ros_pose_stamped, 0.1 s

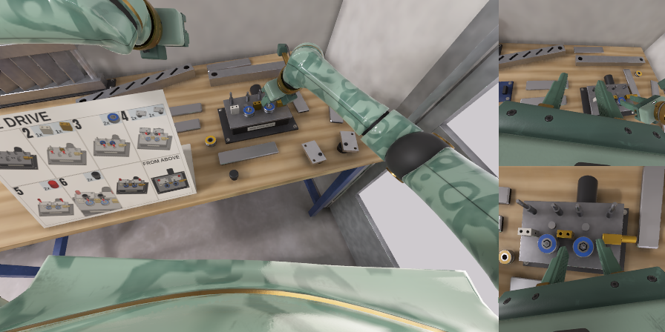R 641 -52 115, 43 27 -86, 53 -85 1, 46. L 564 180 342, 82 0 -57, 0 -100 0, 46. Base. Camera 127 3 573, 50 2 -87, 3 -100 0
right_pose: {position: {x: 0.6414, y: -0.0522, z: 0.1147}, orientation: {x: -0.927, y: -0.268, z: -0.255, w: 0.069}}
right_gripper: {position: 0.0458}
left_pose: {position: {x: 0.5639, y: 0.1799, z: 0.3418}, orientation: {x: -0.887, y: 0.000, z: -0.463, w: 0.001}}
left_gripper: {position: 0.0456}
base: {forward: 0.0000, left: 0.0000, turn_left: 0.000}

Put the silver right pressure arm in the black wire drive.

right_pose: {position: {x: 0.6110, y: -0.0817, z: 0.1248}, orientation: {x: -0.921, y: -0.246, z: -0.293, w: 0.074}}
left_pose: {position: {x: 0.5637, y: 0.1796, z: 0.3419}, orientation: {x: -0.887, y: 0.000, z: -0.463, w: 0.001}}
base: {forward: -0.0001, left: 0.0001, turn_left: 0.000}
